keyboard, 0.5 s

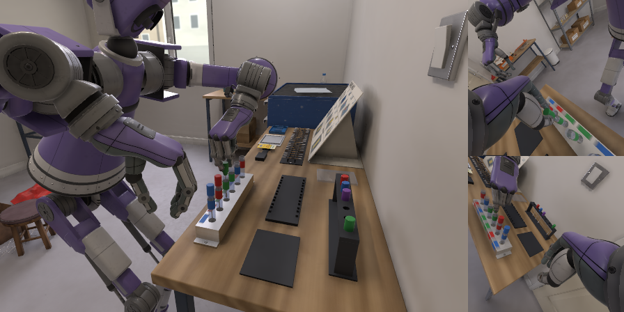R -110 206 332, 0 100 0, 98 0 19, 19, tips 15 30 125, 21 64 125, 4 64 125, -12 64 122. L -27 251 575, 1 100 -3, 63 1 78, 4, tips 15 -32 124, 16 -58 125, 7 -45 62, -10 -43 56. Base. Camera 1190, -1 37 93, 100 2 0

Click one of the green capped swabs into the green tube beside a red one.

L> f8 x4
